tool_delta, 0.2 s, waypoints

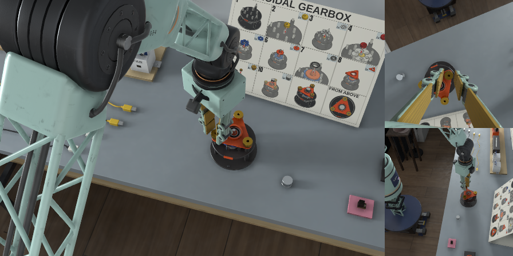R -2 1079 640, 0 100 1, -70 0 72, 31. Camera 1204, -5 86 51, 100 6 0

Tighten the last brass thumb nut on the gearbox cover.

R499500500501501459500
